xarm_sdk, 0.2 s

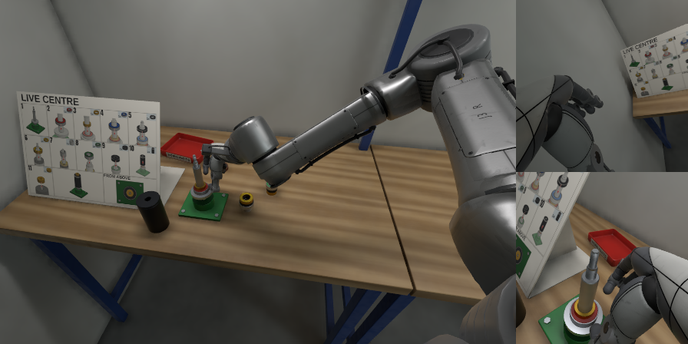R 636 -68 94, 0 39 -92, 100 0 0, 28, tips 15 20 122, 17 81 124, 7 47 79, -11 43 70. L 460 524 500, 0 0 -100, -100 0 0, 104, tips 9 10 133, 25 -112 135, 7 -113 135, -11 -113 131. Base. Head -20 41. Camera 134 -27 557, 70 -26 -66, -34 -94 0
right.set_servo_cartesian([635.8, -67.9, 94.5, 179.9, -23.0, 89.9])
right.set_gripper_position(233)
right.move_thumb(14.6, 19.8, 122.1)
right.move_index(16.7, 81.5, 123.9)
right.move_middle(7.0, 47.3, 78.9)
right.move_ring(-10.7, 43.5, 70.3)
left.set_servo_cartesian([460.3, 523.7, 500.4, 179.9, -0.1, -90.0])
left.set_gripper_position(850)
left.move_thumb(8.8, 9.9, 133.1)
left.move_index(24.9, -112.5, 134.8)
left.move_middle(6.5, -112.6, 135.3)
left.move_ring(-11.4, -113.2, 131.3)
base.move(0.0, 0.0, 0.0)
head.move(-20.1, 41.5)

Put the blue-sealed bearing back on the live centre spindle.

right.set_servo_cartesian([636.3, -89.1, 96.7, 180.0, -23.1, 89.9])
right.move_thumb(15.0, 19.2, 122.1)
right.move_index(16.8, 80.9, 123.9)
right.move_middle(7.0, 46.6, 80.3)
right.move_ring(-10.7, 43.4, 70.6)
left.set_servo_cartesian([460.0, 523.0, 500.8, 179.8, -0.1, -90.0])
base.move(0.0, -0.1, 0.0)
